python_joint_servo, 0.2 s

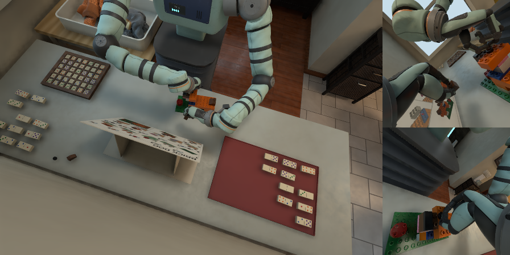R joints 75 16 -76 90 128 -82 -45, 291 105 862, -2 2 -100, -86 52 3, 0, tips 15 34 90, 16 42 91, 6 38 53. L joints 28 34 -17 96 125 -95 -33, 421 120 869, -10 -42 -90, 1 91 -42, 4, tips 13 -28 104, 13 -50 105, 6 -38 53. Torso joints 249. Base. Camera 777 199 1597, -39 -6 -92, -30 95 6
right.servo_j([1.312, 0.274, -1.326, 1.571, 2.226, -1.430, -0.785])
right.gripper.move(0.000)
right.move_thumb(0.015, 0.034, 0.090)
right.move_index(0.016, 0.042, 0.091)
right.move_middle(0.006, 0.038, 0.053)
left.servo_j([0.485, 0.594, -0.292, 1.679, 2.186, -1.660, -0.580])
left.gripper.move(0.004)
left.move_thumb(0.013, -0.028, 0.104)
left.move_index(0.013, -0.050, 0.105)
left.move_middle(0.006, -0.038, 0.053)
torso.move(0.249)
base.move(0.000, 0.000, 0.000)

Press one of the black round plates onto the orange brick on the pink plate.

right.servo_j([1.325, 0.283, -1.320, 1.585, 2.237, -1.435, -0.773])
right.move_thumb(0.016, 0.041, 0.086)
right.move_index(0.018, 0.034, 0.086)
left.servo_j([0.485, 0.594, -0.292, 1.680, 2.186, -1.660, -0.579])
left.gripper.move(0.000)
left.move_thumb(0.013, -0.043, 0.099)
left.move_index(0.016, -0.035, 0.099)
